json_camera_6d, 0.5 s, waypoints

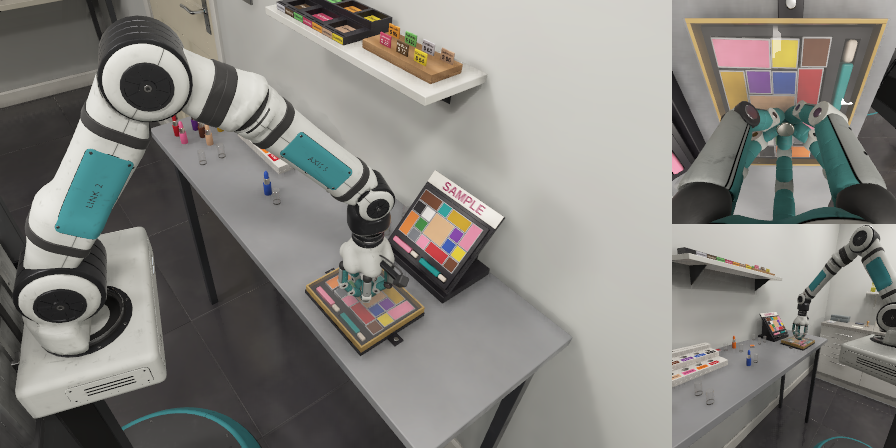R 59 135 1015, 1 73 68, -95 -21 23, 11, tips 0 -13 146, 14 -4 146, 8 12 145, -7 11 146, -11 -3 146. Base. Camera 826, 0 -74 -67
{"arm": {"position": [0.059, 0.135, 1.015], "rotation": [-0.311, 0.648, -0.695, -0.950, -0.208, 0.232], "gripper": 0.011, "thumb": [0.000, -0.013, 0.146], "index": [0.014, -0.004, 0.146], "middle": [0.008, 0.012, 0.145], "ring": [-0.007, 0.011, 0.146], "little": [-0.011, -0.003, 0.146]}, "base": [0.000, 0.000, 0.000]}

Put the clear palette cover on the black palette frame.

{"arm": {"position": [0.059, 0.134, 1.015], "rotation": [-0.311, 0.648, -0.695, -0.950, -0.208, 0.231], "gripper": 0.021, "thumb": [0.000, -0.020, 0.146], "index": [0.020, -0.006, 0.146], "middle": [0.012, 0.018, 0.145], "ring": [-0.012, 0.016, 0.146], "little": [-0.019, -0.005, 0.146]}, "base": [0.000, 0.000, 0.000]}
